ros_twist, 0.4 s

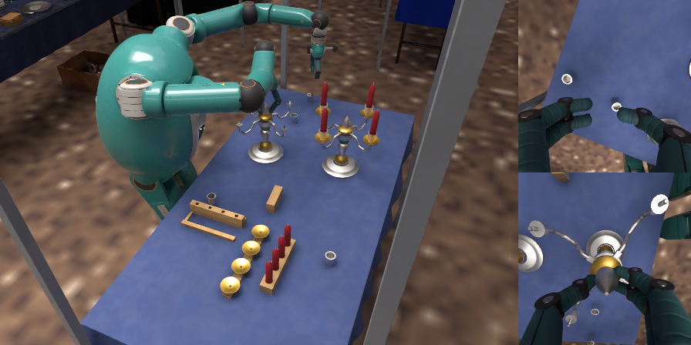R 365 98 973, 1 1 -100, -98 18 -1, 21, tips 0 -19 145, 12 21 146, -12 19 146. L 545 389 966, 0 0 -100, 12 -99 1, 30, tips 0 24 129, 12 -23 130, -12 -23 130. Base. Camera 516 -1295 1883, -10 75 -66, 99 12 -2

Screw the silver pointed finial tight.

right_twist: {linear: {x: -0.001, y: -0.003, z: -0.001}, angular: {x: 0.04, y: 0.02, z: -1.91}}
right_gripper: {position: 0.007}
right_thumb: {thumb_x: 0.000, thumb_y: 0.000, thumb_z: 0.000}
right_index: {index_x: 0.000, index_y: 0.000, index_z: 0.000}
right_middle: {middle_x: 0.000, middle_y: 0.000, middle_z: 0.000}
left_twist: {linear: {x: 0.000, y: 0.000, z: 0.000}, angular: {x: 0.00, y: 0.00, z: 0.00}}
left_gripper: {position: 0.030}
left_thumb: {thumb_x: 0.000, thumb_y: 0.000, thumb_z: 0.000}
left_index: {index_x: 0.000, index_y: 0.000, index_z: 0.000}
left_middle: {middle_x: 0.000, middle_y: 0.000, middle_z: 0.000}
cmd_vel: {linear: {x: 0.000, y: 0.000}, angular: {z: 0.000}}
